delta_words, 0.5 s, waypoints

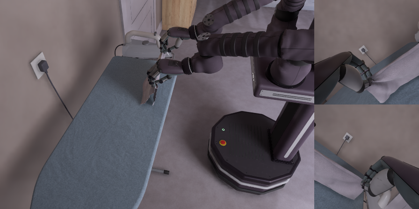R 32 623 989, -51 85 9, -84 -52 16, 0, tips 18 42 138, 18 53 142, 5 44 139, -12 42 136, -27 45 121. L -12 624 759, -51 86 9, 85 51 -14, 0, tips 15 -38 138, 21 -51 141, 5 -48 140, -13 -45 136, -28 -47 121. Camera 1622, -1 71 71, 100 1 0

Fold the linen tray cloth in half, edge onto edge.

R right 14 up 34 near 10 tipnear 1 cw 2 tipright 5t501527486i501477489m500494496r500501500l500502500 L right 4 up 34 near 6 tipnear 1 cw 2 tipright 5t502487495i499511495m500503499l500500500
